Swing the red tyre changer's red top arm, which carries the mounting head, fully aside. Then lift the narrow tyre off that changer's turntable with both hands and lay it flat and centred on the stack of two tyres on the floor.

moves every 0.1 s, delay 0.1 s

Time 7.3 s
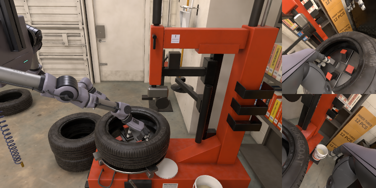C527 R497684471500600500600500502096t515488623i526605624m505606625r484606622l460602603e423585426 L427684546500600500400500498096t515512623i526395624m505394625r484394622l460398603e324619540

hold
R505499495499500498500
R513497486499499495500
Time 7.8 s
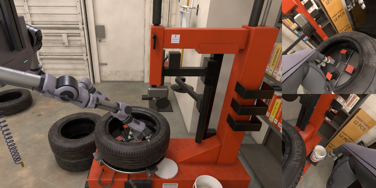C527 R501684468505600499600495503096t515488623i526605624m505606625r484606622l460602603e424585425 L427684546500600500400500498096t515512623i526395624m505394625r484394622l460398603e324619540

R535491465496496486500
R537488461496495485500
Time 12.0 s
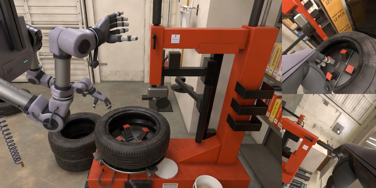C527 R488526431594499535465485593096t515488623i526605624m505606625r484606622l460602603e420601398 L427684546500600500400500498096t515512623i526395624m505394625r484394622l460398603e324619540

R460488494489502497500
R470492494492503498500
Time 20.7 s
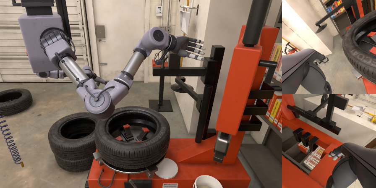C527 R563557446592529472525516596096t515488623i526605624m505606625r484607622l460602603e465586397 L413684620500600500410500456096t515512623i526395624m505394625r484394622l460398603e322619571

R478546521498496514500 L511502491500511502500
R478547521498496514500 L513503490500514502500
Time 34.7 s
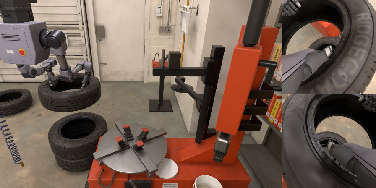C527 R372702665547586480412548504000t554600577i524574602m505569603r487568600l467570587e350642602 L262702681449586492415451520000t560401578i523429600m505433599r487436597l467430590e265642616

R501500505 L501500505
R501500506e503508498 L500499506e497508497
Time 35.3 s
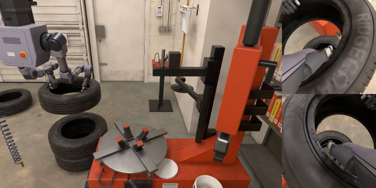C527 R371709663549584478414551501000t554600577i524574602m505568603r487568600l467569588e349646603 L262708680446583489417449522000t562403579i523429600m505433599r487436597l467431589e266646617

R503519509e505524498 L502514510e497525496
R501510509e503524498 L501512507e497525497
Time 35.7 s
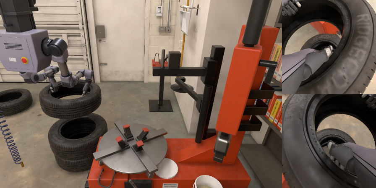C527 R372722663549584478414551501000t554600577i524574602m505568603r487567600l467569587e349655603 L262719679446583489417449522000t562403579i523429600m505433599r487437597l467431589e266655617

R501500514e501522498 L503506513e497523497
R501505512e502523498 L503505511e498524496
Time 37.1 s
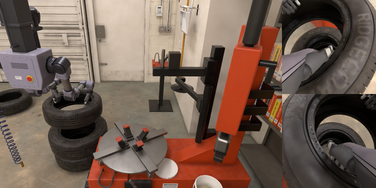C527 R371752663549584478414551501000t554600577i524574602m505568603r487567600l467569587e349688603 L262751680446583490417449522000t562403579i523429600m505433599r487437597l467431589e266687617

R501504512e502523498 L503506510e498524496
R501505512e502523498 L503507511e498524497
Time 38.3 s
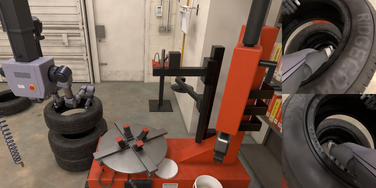C527 R371765663549584478414551501000t554600577i524574602m505568603r487567600l467569587e349704603 L262764680446583490417449522000t562403579i523429600m505433599r487437597l467431589e266703617

R503504511 L505505510
R504515511 L506516510
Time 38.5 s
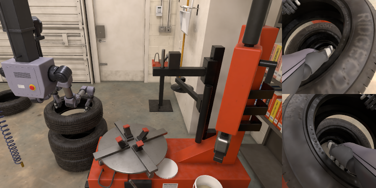C527 R371767663549584478414551501000t554600577i524574602m505568603r487567600l467569587e349704603 L262766680446583490417449522000t562403579i523429600m505433599r487437597l467431589e266703617

R505521512 L507522511
R507522513 L509524512
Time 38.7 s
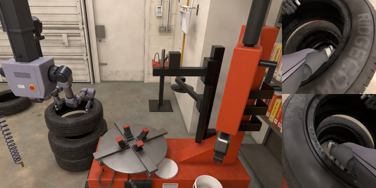C527 R372774663549584478414551501000t554600577i524574602m505568603r487567600l467569587e350704604 L263773680446583489417449522000t562403579i523429600m505433599r487437597l467431589e266703618

R508520515 L510522513
R507513516 L509515513
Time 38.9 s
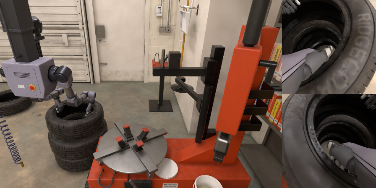C527 R373782663549584477414551501000t554600577i524574602m505568603r487567600l467569587e352703606 L263781680445583489417448522000t562403579i523429600m505433599r487436597l467431589e266702620

R505507516 L507510513
R502503515 L504505514
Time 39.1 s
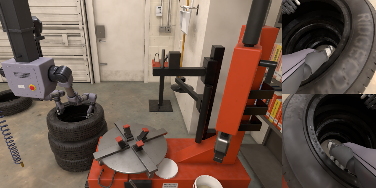C527 R374787663550584477414551501000t554600577i524574602m505568603r487567600l467569587e354702609 L265786680445583489417448522000t562403579i523429600m505433599r487436597l467431589e267700623

R501502515 L503503513
R501502515 L503503514
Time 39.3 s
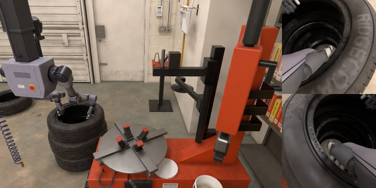C527 R374790663549584478414551501000t554600577i524574602m505568602r487567599l467568586e354701610 L265790679445583490417448522000t562403579i523429600m505433599r487437597l467432589e267699626

R504501518 L505502515t500501500
R505500517m500497497r500497498l500498499 L505499514t501501501r500503497
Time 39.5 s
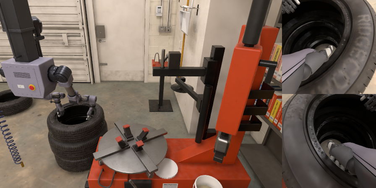C527 R373792663548585479413550501000t554600577i523571600m505565600r487564597l468565584e355700611 L264792680446583490417449522000t563403579i523431599m505435598r487438596l467434588e266698627

Ri500497498m500497497r500497498 Lm500503497
Ri500497498m500497497 Li500503498r500502498
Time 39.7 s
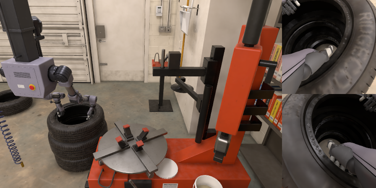C527 R373793665548586480413549502000t554600577i523569599m505564598r487562596l468565584e355699612 L265793681447585492416450521000t564404579i523432598m505436597r487439594l468435587e266698628

Ri500497498m500497497r500498498 Li500503498m500503497r500502498
R506505508502502501500r500498498 L501505509l500501499
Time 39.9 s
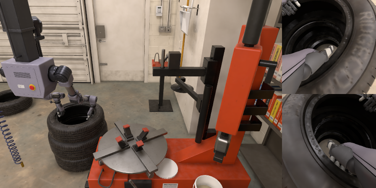C527 R373793665547586480413549502000t554600577i523568598m505562597r487561595l468565584e355699612 L265793681448585492416450521000t564404580i523433598m505437596r487440594l468435587e266698628

R504506508504503503500t502499501i500501501m500502503r500502502l500500501 L504506508503499495500i500499501m500498503r500498502l500500501
R499503506505503505500t507498502i501508506m500513510r499511509l500500503 L505504505504499493500i501491506m500492511r499489509l500498503
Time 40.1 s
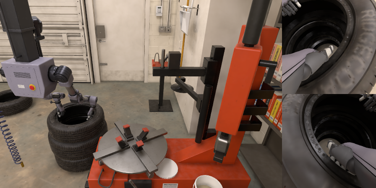C527 R375795666547586481412548503000t554600577i523566597m505561596r487560594l468565584e356699613 L265794683449586493415451520000t564404580i523435596m505438594r488441593l468436586e266697629

R490503499506503507500t508497502i501511505m500517513r499516511l500502505 L506504495504500491500i501489506m500484513r499486510l499497503
R489505495506503508500t506497501i501511505m500513508 L506506491504500491500i501489505m500482510l499497503
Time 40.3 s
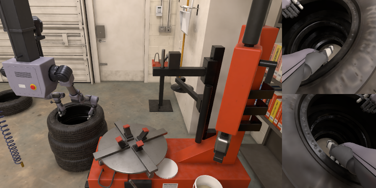C527 R374795668543589484411545507000t559598579i523571601m505569604r487567600l468565586e357700613 L267795684454588495413455518000t564404580i523429601m505433603r487434600l468434589e265698628

R492503500506503508500t504498501m500512505r499508503l500502503 L508504497504500490500m500487505r499491504
R494501503506502507500l500502502 L509502501504499490500m500493503
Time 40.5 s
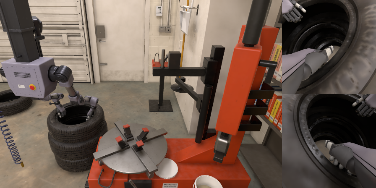C527 R371797666538592487408539510000t562596579i524578604m505578609r486576605l467566589e357701609 L268796682459591498410460517000t564404580i524422604m505420609r487427603l467432591e264700624

R493498502507502507500 L507499500504499491500
R492493498506502507500l500501501 L505496497504500491500
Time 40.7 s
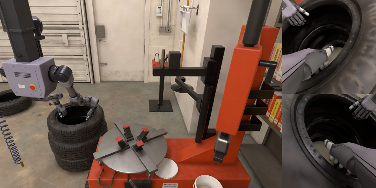C527 R370797668533594490407534513000t564596580i524580605m505584611r486578605l467568590e358703607 L271797683466594500407466515000t564404580i524420605m505417611r486423605l467432591e262702622

R495483498504501506500 L503486496503500492500
R499473500503500505500 L501475499501500493500
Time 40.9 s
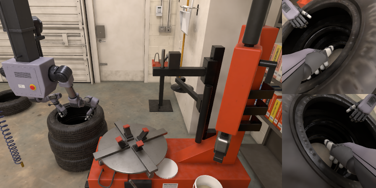C527 R368795667528596494406529516000t565596580i524580605m505584611r486578605l467568591e358705603 L272796682472596503405472515000t564404580i524420605m505416611r486422605l467432591e261704619

R501463502503500505500 L500462502501500494500
R502457500502501505500 L498457502500500495500
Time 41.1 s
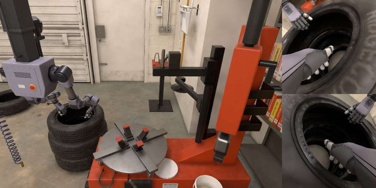C527 R368789667525597496405525516000t565596580i524580605m505584611r486578605l467568591e358706599 L272789682476597504404476514000t564404580i524420605m505416611r486422605l467432591e260706615

R504452499 L495452500
R504451499500500502500 L493450501499499498500
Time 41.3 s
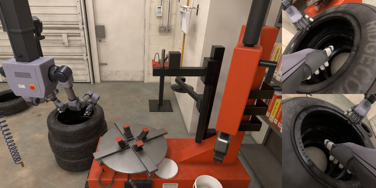C527 R368779667521598498404521517000t564596580i524580605m505584611r486578605l467568591e359708595 L272780682480598505403479514000t564404580i524420605m505416611r486422605l467432591e258707611

R504452501500500502500 L492451502499499498500
R504458500 L492456503
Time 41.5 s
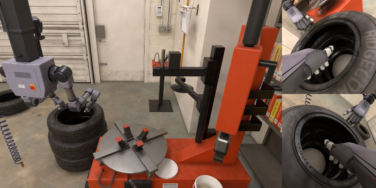C527 R369769667520598498404520517000t564596580i524580605m505584611r486578605l467568591e359708592 L270770682481598505403481514000t564404580i524420605m505416611r486422605l467432591e257708609

R504467499499500501500 L493465502
R503476499 L495475501499500500500
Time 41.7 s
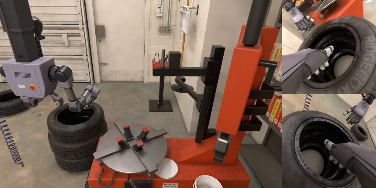C527 R369761667519598499403519517000t564596580i524580605m505584611r486578605l467568591e360709591 L269761683482598505403481514000t564404580i524420605m505416611r486422605l467432591e255708608

R501486500 L497486500
hold
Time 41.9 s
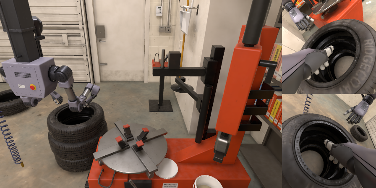C527 R370757667519598498403519517000t564596580i524580605m505584611r486578605l467568591e361709591 L268757683482598505403481514000t564404580i524420605m505416611r486422605l467432591e254708608

hold
hold
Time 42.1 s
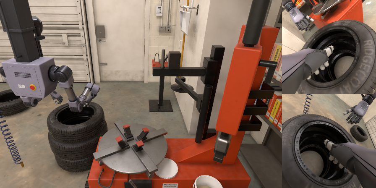C527 R370756667519598498403519517000t564596580i524580605m505584611r486578605l467568591e361709592 L268756683482598504403481514000t564404580i524420605m505416611r486422605l467432591e254708609

hold
hold
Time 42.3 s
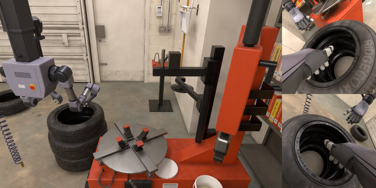C527 R370756667519598498403519517000t564596580i524580605m505584611r486578605l467568591e361709592 L268756683482598504403481514000t564404580i524420605m505416611r486422605l467432591e254708609

hold
hold
